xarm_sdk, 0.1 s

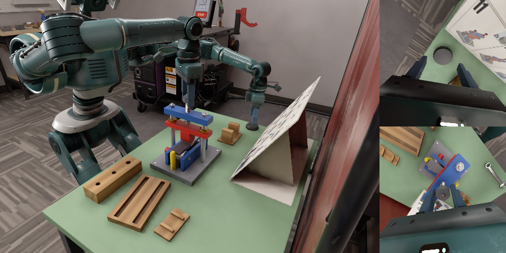R 456 2 236, 0 0 -100, -79 61 0, 37. L 565 365 55, 0 -1 -100, 42 -91 1, 75. Base. Camera 827 -572 522, -47 74 -49, 84 54 1
right.set_servo_cartesian([455.9, 2.1, 235.7, -179.8, -0.2, -127.5])
right.set_gripper_position(285)
left.set_servo_cartesian([565.4, 364.8, 55.2, 179.6, 0.1, 24.7])
left.set_gripper_position(577)
base.move(0.0, 0.0, 0.0)

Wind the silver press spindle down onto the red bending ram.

right.set_servo_cartesian([455.9, 2.3, 235.6, -179.8, -0.2, -102.5])
left.set_servo_cartesian([565.4, 364.7, 55.3, 179.6, 0.1, 24.7])
base.move(0.1, 0.0, 0.0)
